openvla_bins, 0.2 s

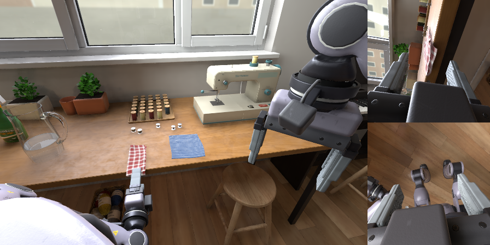R 174 75 290, 0 85 52, 82 30 -48, 94. L -156 197 585, -17 -48 86, 1 87 49, 67. Camera 1230, 0 -85 -52

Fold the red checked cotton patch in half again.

128 128 128 128 128 128 255 128 126 131 128 128 128 173
